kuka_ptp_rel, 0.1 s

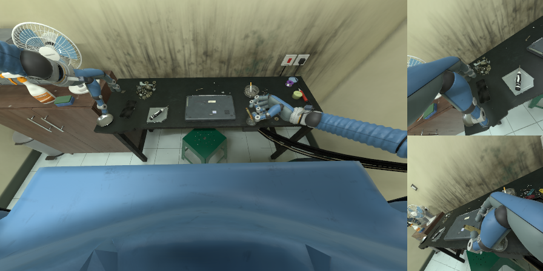R joints 39 66 106 87 2 -29 -47, 630 -297 863, -3 93 -37, 100 3 -2, 21, tips 29 42 176, 31 107 179, 11 70 119, -19 64 106. L joints 141 47 1 111 44 16 -89, 652 500 956, 0 0 -100, -100 0 0, 146, tips 26 11 198, 42 -161 200, 11 -161 200, -18 -64 106. Torso joints 339. Camera 88 -2 1487, 51 -1 -86, -2 -100 0

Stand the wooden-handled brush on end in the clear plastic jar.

R: PTP_REL {A1 0.85, A2 0.36, A3 -0.69, A4 1.17, A5 -1.34, A6 1.95, A7 -0.16}
R: GRIP(19.9)
L: GRIP(145.6)
